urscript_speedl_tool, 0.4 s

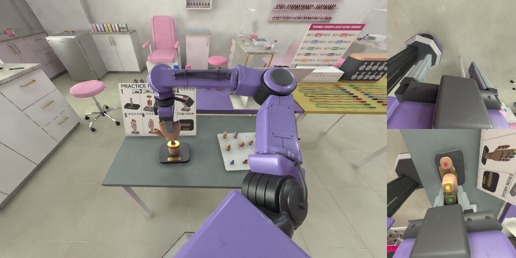R -99 388 399, 0 100 0, -5 0 100, 29. L -493 431 -191, 0 100 0, -75 0 66, 94. Head -42 45. Camera 589, 0 71 71, 100 0 0

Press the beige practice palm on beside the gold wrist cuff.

speedl(in_tool([0.002, -0.001, 0.017, 0.00, 0.00, 0.00]), a=5) # right
rq_move(202) # right
speedl(in_tool([0.000, 0.000, 0.000, 0.00, 0.00, 0.00]), a=5) # left
rq_move(0) # left
set_head([0.00, 0.00])
